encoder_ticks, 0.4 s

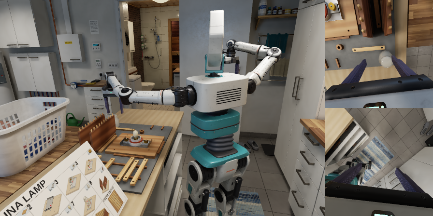R joints -7 122 33 104 -53 102 -150, 350 -368 319, 0 0 -100, 0 -100 0, 128. L joints 85 52 -63 52 -106 107 -39, 540 503 140, -2 -2 -100, 59 81 -3, 96. Torso joints 408. Base. Camera -895 761 647, 86 -38 -33, -42 -91 -3
1965,3436,2421,3230,1450,3211,337,128,3011,2640,1333,2643,844,3263,1610,96,408,0,0,2048

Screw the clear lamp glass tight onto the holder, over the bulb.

1965,3437,2421,3231,1451,3211,337,128,3050,2519,1314,2413,782,3199,1705,96,408,0,0,2048
